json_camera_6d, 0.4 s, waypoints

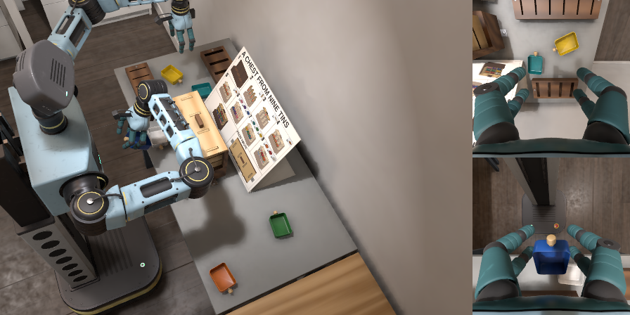R -355 -64 1393, -49 60 63, -42 -80 43, 44, tips 19 -30 131, 19 30 131, -19 34 131, -19 -34 131. L -194 -417 1514, -8 51 86, -41 -80 43, 70, tips 19 43 131, 19 -43 131, -19 -43 131, -19 44 131. Base. Camera 1352, 8 -51 -86
{"right": {"position": [-0.355, -0.064, 1.393], "rotation": [-0.759, 0.054, -0.649, -0.425, -0.796, 0.431], "gripper": 0.044, "thumb": [0.019, -0.030, 0.131], "index": [0.019, 0.030, 0.131], "middle": [-0.019, 0.034, 0.131], "ring": [-0.019, -0.034, 0.131]}, "left": {"position": [-0.194, -0.417, 1.514], "rotation": [-0.908, 0.318, -0.271, -0.411, -0.802, 0.434], "gripper": 0.070, "thumb": [0.019, 0.043, 0.131], "index": [0.019, -0.043, 0.131], "middle": [-0.019, -0.043, 0.131], "ring": [-0.019, 0.044, 0.131]}, "base": [0.000, 0.000, 0.000]}

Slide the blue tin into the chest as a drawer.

{"right": {"position": [-0.310, -0.078, 1.460], "rotation": [-0.904, 0.336, -0.264, -0.423, -0.795, 0.435], "gripper": 0.045, "thumb": [0.019, -0.031, 0.131], "index": [0.019, 0.031, 0.130], "middle": [-0.019, -0.008, 0.116], "ring": [-0.019, 0.008, 0.115]}, "left": {"position": [-0.193, -0.417, 1.514], "rotation": [-0.908, 0.318, -0.273, -0.411, -0.803, 0.433], "gripper": 0.071, "thumb": [0.019, 0.043, 0.131], "index": [0.019, -0.044, 0.131], "middle": [-0.019, -0.044, 0.131], "ring": [-0.019, 0.044, 0.131]}, "base": [0.000, 0.000, 0.000]}
